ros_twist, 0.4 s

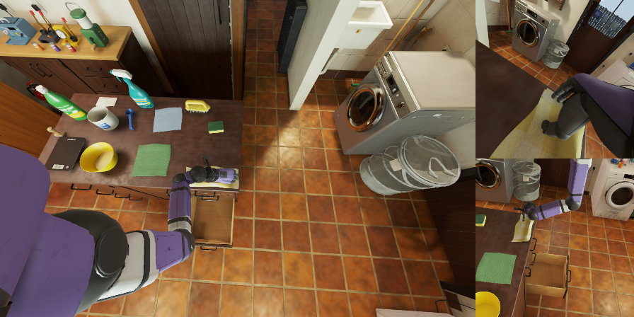R 131 298 607, 3 20 -98, 100 6 4, 49, tips 15 16 122, 21 80 123, 4 80 123, -12 81 120, -28 82 106. Base. Camera 197 56 1476, -2 36 -93, 100 6 0

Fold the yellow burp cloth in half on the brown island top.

twist: {linear: {x: -0.001, y: 0.057, z: -0.002}, angular: {x: -0.09, y: 0.03, z: 0.28}}
gripper: {position: 0.051}
thumb: {thumb_x: -0.001, thumb_y: -0.002, thumb_z: -0.001}
index: {index_x: 0.000, index_y: 0.000, index_z: 0.000}
middle: {middle_x: 0.000, middle_y: 0.000, middle_z: 0.000}
ring: {ring_x: 0.000, ring_y: 0.000, ring_z: 0.000}
little: {little_x: 0.000, little_y: 0.000, little_z: 0.000}
cmd_vel: {linear: {x: 0.000, y: 0.000}, angular: {z: 0.000}}
